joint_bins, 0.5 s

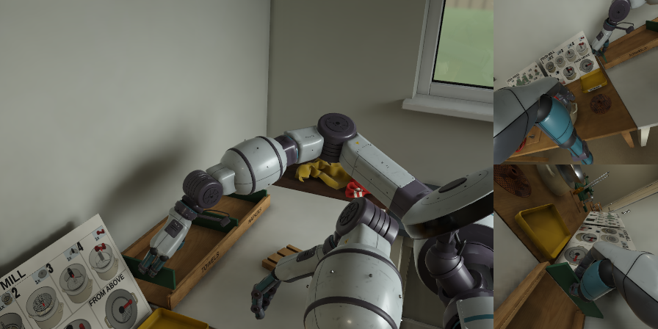R joints -27 139 64 95 104 -35 -38, 887 -104 945, 49 -11 -86, 19 98 -2, 2, tips 21 47 153, 29 69 155, 6 69 155. L joints 147 59 -62 144 95 -105 84, 472 164 1089, -1 0 -100, -100 0 1, 119, tips 21 14 152, 30 -130 154, 6 -130 154. Torso joints 252. Base. Camera 388 1056 1803, 19 -89 -41, -98 -22 1

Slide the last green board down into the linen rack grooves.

126 131 130 124 128 127 126 1 128 128 128 128 128 128 128 128 128 128 128 128 128 128 128 128 255 128 128 128 128 128 128 128 128 128 128 128 128 128
